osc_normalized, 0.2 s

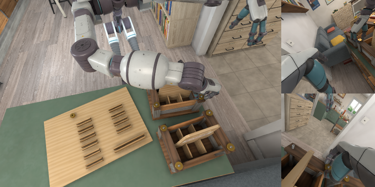R 866 201 911, -1 1 -100, 19 98 1, 19, tips 20 38 152, 33 76 154, 9 78 153. L 680 498 1046, 0 0 -100, -100 -1 0, 119, tips 21 14 152, 30 -130 154, 6 -130 154. Camera 1088 -155 1523, -49 11 -86, 34 94 -7

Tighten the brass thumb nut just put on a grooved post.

[0.001, 0.003, 0.001, -0.003, 0.007, -0.358, 0.95, 0.000, 0.000, 0.000, 0.000, 0.000, 0.000, 0.000, 0.000, 0.000, -0.002, 0.002, 0.000, 0.000, 0.000, 0.000, -1.00, 0.000, 0.000, 0.000, 0.000, 0.000, 0.000, 0.000, 0.000, 0.000]
